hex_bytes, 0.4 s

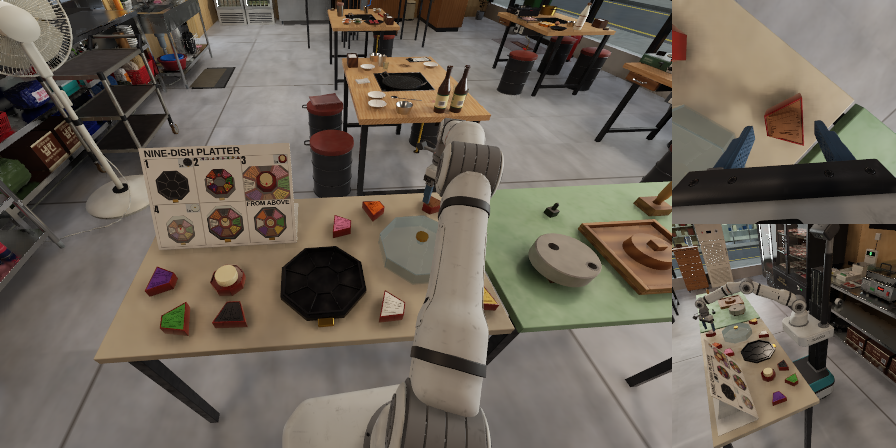R 329 618 768, 0 100 0, 70 0 71, 76. Base. Camera 1486, 0 70 71, 100 0 0

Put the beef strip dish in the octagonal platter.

7FD7FB98D8008008004F2800800800
